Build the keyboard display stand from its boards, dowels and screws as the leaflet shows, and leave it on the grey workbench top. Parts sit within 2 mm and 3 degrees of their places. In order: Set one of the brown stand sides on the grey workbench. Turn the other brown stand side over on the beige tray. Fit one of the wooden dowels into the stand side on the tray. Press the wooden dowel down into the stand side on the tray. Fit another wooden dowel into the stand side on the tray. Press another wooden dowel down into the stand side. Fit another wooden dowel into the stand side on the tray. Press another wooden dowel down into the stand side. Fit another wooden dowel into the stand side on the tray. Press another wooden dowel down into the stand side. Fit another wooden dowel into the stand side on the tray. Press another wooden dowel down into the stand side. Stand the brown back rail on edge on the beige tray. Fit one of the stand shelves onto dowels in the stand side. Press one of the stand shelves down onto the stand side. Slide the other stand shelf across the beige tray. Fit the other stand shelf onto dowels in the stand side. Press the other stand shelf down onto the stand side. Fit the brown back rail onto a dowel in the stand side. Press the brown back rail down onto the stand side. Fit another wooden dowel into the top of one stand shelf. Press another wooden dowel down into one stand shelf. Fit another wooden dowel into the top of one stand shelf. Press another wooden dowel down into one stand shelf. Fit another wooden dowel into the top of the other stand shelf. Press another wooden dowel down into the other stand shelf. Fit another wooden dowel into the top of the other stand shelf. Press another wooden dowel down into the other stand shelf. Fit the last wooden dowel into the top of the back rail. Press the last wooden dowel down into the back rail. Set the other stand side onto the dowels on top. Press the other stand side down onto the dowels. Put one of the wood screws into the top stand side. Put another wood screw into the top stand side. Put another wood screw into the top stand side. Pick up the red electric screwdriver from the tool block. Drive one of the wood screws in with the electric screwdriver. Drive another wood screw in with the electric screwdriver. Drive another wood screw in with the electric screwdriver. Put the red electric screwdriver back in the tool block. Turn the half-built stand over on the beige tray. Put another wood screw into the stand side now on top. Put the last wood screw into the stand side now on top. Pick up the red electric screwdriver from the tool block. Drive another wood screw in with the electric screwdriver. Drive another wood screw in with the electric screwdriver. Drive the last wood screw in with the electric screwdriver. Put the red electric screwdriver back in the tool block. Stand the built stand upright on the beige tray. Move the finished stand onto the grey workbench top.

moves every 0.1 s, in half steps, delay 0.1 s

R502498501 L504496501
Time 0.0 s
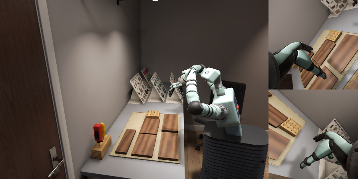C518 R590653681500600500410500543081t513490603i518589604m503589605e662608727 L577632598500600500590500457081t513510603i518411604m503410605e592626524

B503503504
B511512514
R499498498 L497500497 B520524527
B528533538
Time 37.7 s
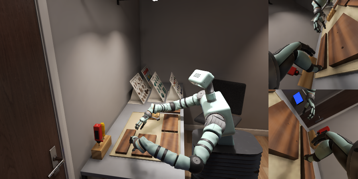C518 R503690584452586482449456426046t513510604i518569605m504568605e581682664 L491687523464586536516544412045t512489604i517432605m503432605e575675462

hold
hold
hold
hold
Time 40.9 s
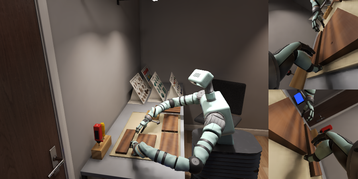C518 R503700583452586482449456426046t513510604i518569605m504568605e579674668 L490700524464586536516544412045t512489604i517432605m504432605e576682465

R502508494 L504508507
R501502490 L505500512
R499498487 L506500516
R499496489 L506498516t502499500
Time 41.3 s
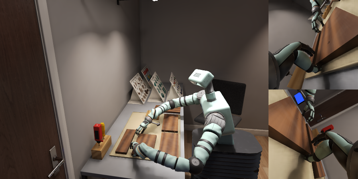C518 R503702581452586482449456426046t512510604i518569605m504568605e579677665 L491702526464586536516544412045t510490604i517432605m504432605e576683465

R500496494 L503498511t503499501
Rt501502500 Lt504499501
Rt501503500
Rt501504500 Lt505497500
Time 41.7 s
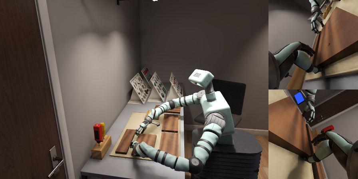C518 R503702580452586482449456426048t512508604i518569605m504568605e579676665 L491702527464586536516543411047t510492605i517432605m504432605e576683465

Lt505496500
Rt502505500 Lt506496500
Lt506496500
Rt502506500 Le495482494
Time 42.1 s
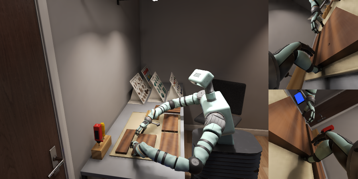C518 R503702580452586482449456426048t512508604i518569605m504568605e579676665 L491702527464586535516543411046t511491604i517432605m504432605e576683465

Lt507495500e494464486
Rt503507500 Le493462488
Le492470491
Rt503507500e496494499 Lt508494500
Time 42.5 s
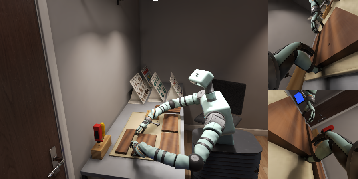C518 R503702580452586482449456426048t512508604i518569605m504568605e579676665 L491702527464586535516543411046t511491604i517432605m504432605e576676462

Rt503508500
hold
hold
Rt503508500 Lt508493500
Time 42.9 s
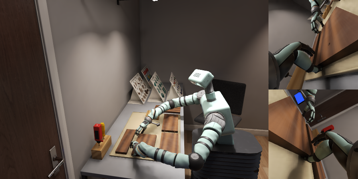C518 R503702580452586482449456426047t512509604i518569605m504568605e578676665 L491702527464586535516543411046t512491604i517432605m504432605e575674462

R502494499t503509500 L505496506
R504482499 L507484504501500498500
R506468500 L508470507
R514454508t504510500 L515456515t507492500
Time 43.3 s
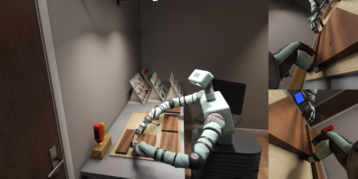C518 R503700580452586482449457426047t512509605i518569605m504568605e578675665 L491700527464587535516543411047t514492605i517432605m504432605e575673461

R521448521 L521450527t506491500
R524450540 L523448548t505490500
R522452561t503511499 L522450567
R514456573 L516458582t504488499
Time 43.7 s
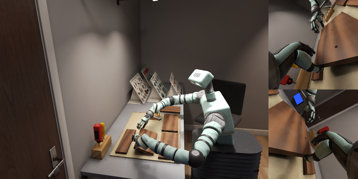C518 R507691587452586483449456426047t513509605i518569605m504568605e580670672 L495691534464587535516543411048t515493605i517432605m504432605e575668460

R506462579 L508462588t503488499e460484530
R498466580t503511499 L500466587t503487499e453486541
R491468581 L493470588t503487499
R485472579t503512499 L489472588
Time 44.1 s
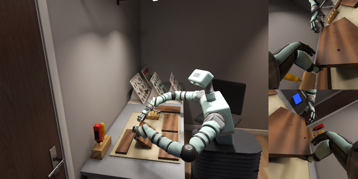C518 R507684605452586482449456426047t513509605i518569605m504568605e587661684 L495684552465587535516543411047t514492605i517432605m504432605e568663465

R484474579 L485474587t503487498
R482474578 L484474585
R480474577t504512498 L484474585
R480474575 L484474585t504488499
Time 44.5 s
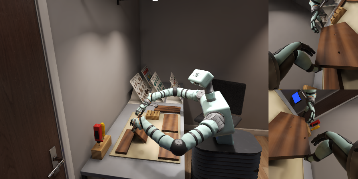C518 R502679623452586482449456426047t512509605i518569605m504568605e593654691 L491680569465587535516543411045t512490604i517432605m504432605e557663477

R481474572 L485474581t504488499
R487474559t504512499 L491474568
R500476542 L502476551
R525478515 L526478524
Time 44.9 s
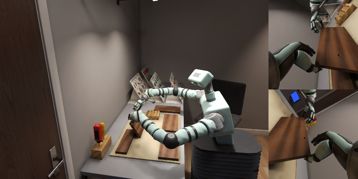C518 R499675639452586482449456426046t512510604i518569605m504568605e597654694 L487675586465587535516542411045t512490604i517432605m504432605e549660492

R546482492 L549482502t505487499
R555488483t505512499 L559488492
R557494481 L561492491t506488499e514490467
R557500481t506513499 L560498493
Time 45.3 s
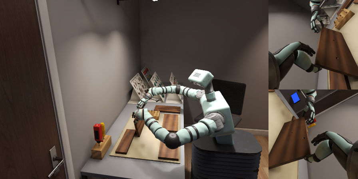C518 R508672638452586483449456426046t512510604i518569605m504568605e603651698 L496673584464586535516543411044t511489604i517432605m504432605e551659487

R557504483 L560504493
R557508483 L560508493t507489499
R556516481e528488512 L559514492
R553522482 L556520493
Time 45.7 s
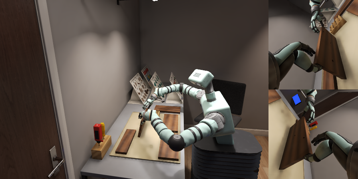C518 R520674635452586483449456426045t511511604i518569605m504568605e611648703 L509674582464586535516543411044t511488604i517432605m504432605e555657480

R549526483t507512499 L552526494t508490500
R544532484 L549532495
R542536485 L545536494
R540542484 L543540496
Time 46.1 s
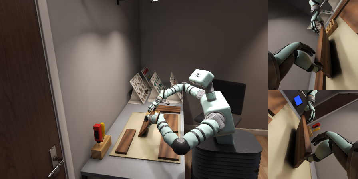C518 R532682633452586483449456426046t513510604i518569605m504568605e619648706 L521682579464586535516543411046t514490605i517432605m504432605e560661473

R535544485 L538544497t505488499
R531546486t506513499 L534546497
R528546489 L532546499
R522544490 L525544499t504486498
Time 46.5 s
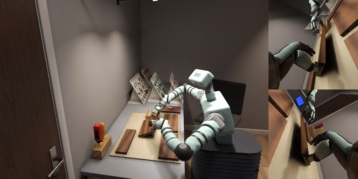C518 R539693631452586482449456426046t513510604i518569605m504568605e623654707 L527693578464587535516543411047t514491605i517432605m504432605e564668470

R515540490t505513499 L519540499
R512536493 L515536500t504486498
R509530492 L510528501
R504514493 L508514502
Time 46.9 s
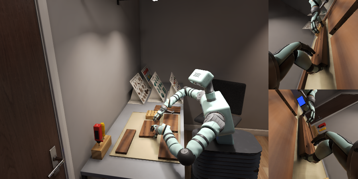C518 R541700631452586482449456426046t513510605i518569605m504568605e624659707 L530701577464587535516543411045t513490605i517432605m504432605e566673470

hold
hold
R502498494t505513499
Lt506487499
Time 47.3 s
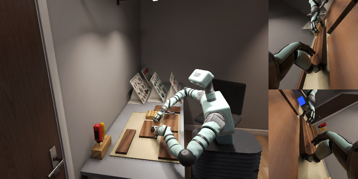C518 R541702631452586483449456426046t513510605i518569605m504568605e625661707 L530702577464587535516543411045t512489604i517432605m504432605e567675470

R502498494498500499500
hold
hold
hold
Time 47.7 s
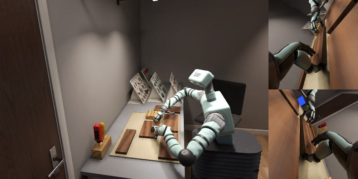C518 R541702631452586482449457426045t512511605i518569605m504568605e624661707 L530702577464587535516543411045t512489604i517432605m504432605e567675470

hold
hold
Lt507488499
Rt507512499
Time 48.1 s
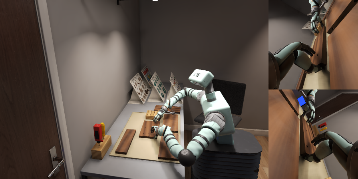C518 R541702631452586482449457426045t512511605i518569605m504568605e624661707 L530702577464587535516543411045t512489604i517432605m504432605e567675470

hold
hold
hold
hold
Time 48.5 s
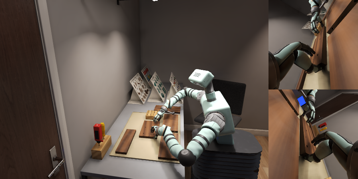C518 R541702631452586482449457426045t512511605i518569605m504568605e624661707 L530702577464587535516543411045t512489604i517432605m504432605e567675470

hold
Lt508488499
hold
hold
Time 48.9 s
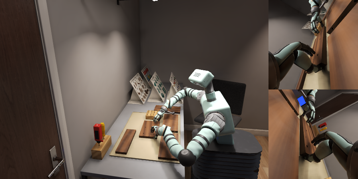C518 R541702631452586483449457426045t512511605i518569605m504568605e624661707 L530702577464587535516543411045t512489604i517432605m504432605e567675470

hold
hold
Rt507512499
Rt508512499
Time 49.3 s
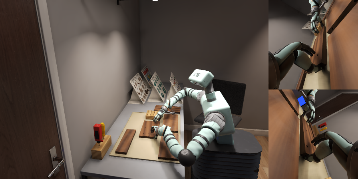C518 R541702631452586483449457426045t512511605i518569605m504568605e624661707 L530702577464587535516543411045t512489604i517432605m504432605e567675470

hold
hold
hold
R502496494
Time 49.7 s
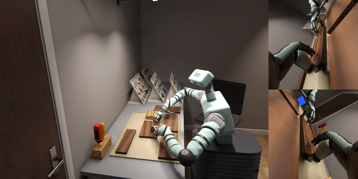C518 R541702631452586483449457426045t513511605i518569605m504568605e624661707 L530702577464587535516543411045t512489604i517432605m504432605e567675470

hold
hold
Rt507511499
hold
